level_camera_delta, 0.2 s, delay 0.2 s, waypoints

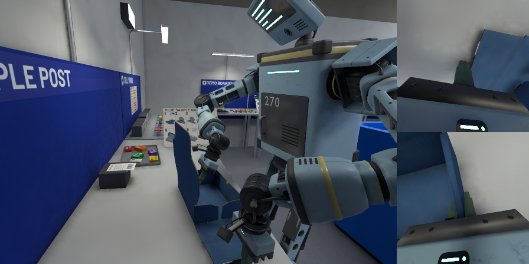R 12 440 797, -43 89 -16, -30 2 95, 9. L 136 444 391, -2 100 4, -30 -4 95, 0. Base. Camera 460, 1 25 97, 100 -3 0

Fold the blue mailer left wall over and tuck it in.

R500502501495500499491 L499496509509499503501 B499500500
